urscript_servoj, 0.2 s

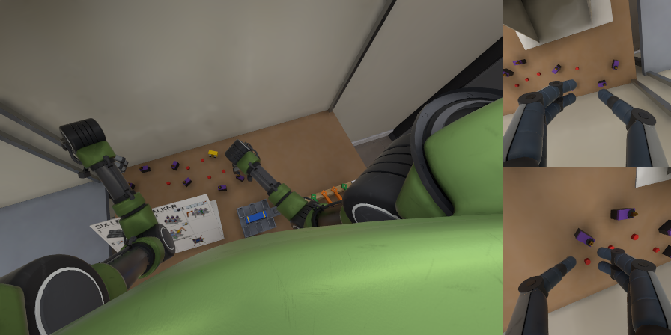R joints -24 -3 92 -24 -99 -56, 434 -92 114, 14 23 -96, 16 96 25, 31, tips 0 -25 146, 12 23 146, -12 23 146. L joints 12 10 112 -30 -97 -135, 511 361 325, -2 -4 -100, 40 92 -5, 31, tips 0 25 146, 12 -24 147, -12 -24 147. Torso joints 845. Base. Camera 88 -17 1006, 36 -12 -93, -32 -95 0
servoj([-0.4115, -0.0465, 1.6018, -0.4219, -1.7248, -0.9761]) # right
rq_move(193) # right
set_thumb([0.000, -0.025, 0.146]) # right
set_index([0.012, 0.023, 0.146]) # right
set_middle([-0.012, 0.023, 0.146]) # right
servoj([0.2054, 0.1728, 1.9535, -0.5221, -1.6909, -2.3625]) # left
rq_move(192) # left
set_thumb([0.000, 0.025, 0.146]) # left
set_index([0.012, -0.024, 0.147]) # left
set_middle([-0.012, -0.024, 0.147]) # left
set_torso([0.845])
set_base([0.000, 0.000, 0.0000])

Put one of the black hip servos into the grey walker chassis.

servoj([-0.4911, -0.0282, 1.5520, -0.5588, -1.5662, -1.3285]) # right
rq_move(192) # right
set_index([0.012, -0.023, 0.147]) # left
set_middle([-0.012, -0.023, 0.147]) # left
set_base([0.000, 0.000, -0.0001])
